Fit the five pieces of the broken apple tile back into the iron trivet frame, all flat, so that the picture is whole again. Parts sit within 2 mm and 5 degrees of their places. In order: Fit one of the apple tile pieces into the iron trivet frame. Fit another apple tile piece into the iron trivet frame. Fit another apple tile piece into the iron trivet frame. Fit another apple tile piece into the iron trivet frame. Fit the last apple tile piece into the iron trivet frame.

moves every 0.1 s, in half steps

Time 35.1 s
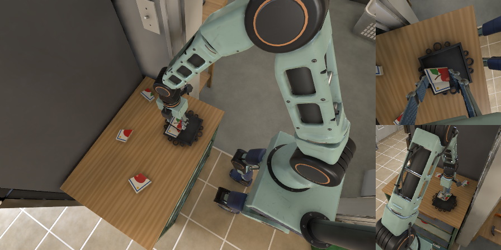C568 R481682328499600500585501448062e532541307

R500506500
R500508500500500503500
R500508500
R500506500
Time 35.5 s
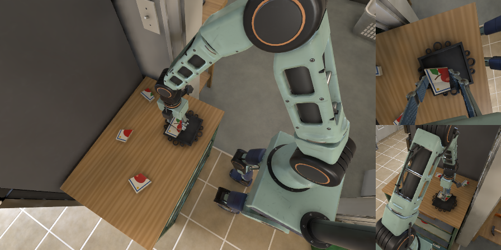C568 R481683328498600500585502448062e531542308

R499506499
R497506500
R497506500
R499504501
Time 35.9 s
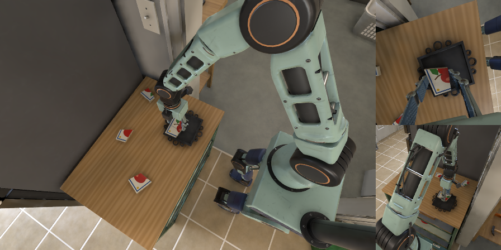C568 R481685327498600500585501448062e530543308

R499504501
hold
hold
hold
R500500500500498500517
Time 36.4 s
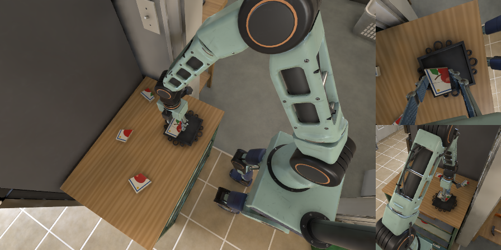C568 R480685328498600500585501448062e530543308

hold
R500500500500500500500
hold
R499494499501502501500
